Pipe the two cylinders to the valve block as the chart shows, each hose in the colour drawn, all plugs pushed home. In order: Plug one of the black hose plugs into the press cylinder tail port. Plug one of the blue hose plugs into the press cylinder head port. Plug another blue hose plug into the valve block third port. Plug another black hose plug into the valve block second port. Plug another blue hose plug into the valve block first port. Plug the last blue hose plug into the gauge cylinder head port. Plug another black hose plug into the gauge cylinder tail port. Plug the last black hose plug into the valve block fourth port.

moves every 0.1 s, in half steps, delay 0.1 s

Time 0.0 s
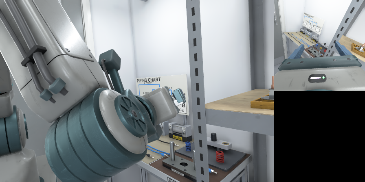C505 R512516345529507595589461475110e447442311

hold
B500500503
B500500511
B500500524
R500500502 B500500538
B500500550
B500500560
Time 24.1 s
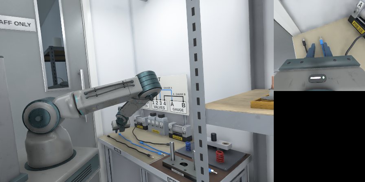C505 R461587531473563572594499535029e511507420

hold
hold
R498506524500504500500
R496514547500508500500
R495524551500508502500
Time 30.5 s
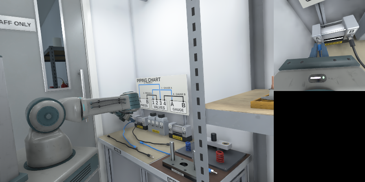C505 R485582574553560560562521424013e490530460

R500500498e498506502
R498500498e496508504
R500500498
R500500498
R500500498
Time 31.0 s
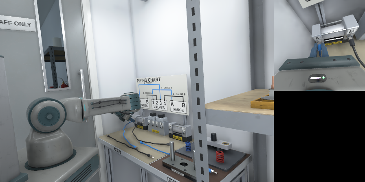C505 R485582574553560560561521424013e490530460

R498500498
R498500498500500500511
hold
hold
hold
R498500498
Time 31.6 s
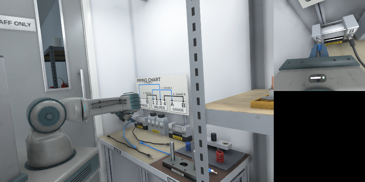C505 R485582574553560560561521424013e490530460

hold
hold
R504500498
R501490490
R498472476
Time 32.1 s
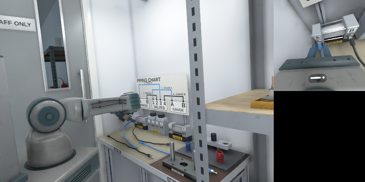C505 R484582573553560560561521424024e491530460

R499458448498514498500e518474480
R506456413494536499500e513474487
R510468387492554499500
R514476374490562499500e500452498
R518488370490566499504e494436503
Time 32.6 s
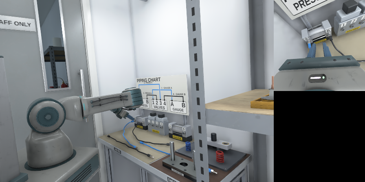C505 R486574552568562538536517408024e494522457

R520492370490568501500e488420503
R518500368490568503500e486420501
R516504368488566503500e488430497
R514506370488566503503e489436493
R514510370490566505500e491440489
